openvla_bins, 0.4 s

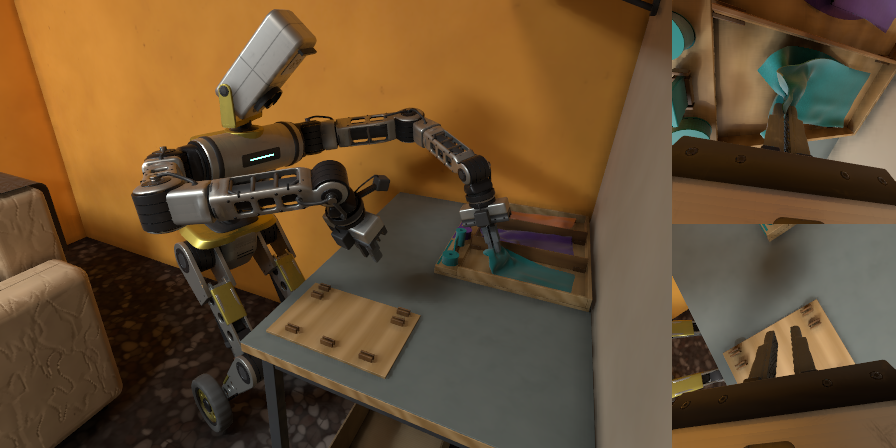R 71 58 828, 39 60 70, 69 32 -65, 18. L 404 59 1047, 34 91 24, 81 -15 -56, 3. Base. Camera 1321, -1 -90 -44

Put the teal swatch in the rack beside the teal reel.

128 128 128 128 128 128 41 122 134 134 133 123 138 13 128 128 128
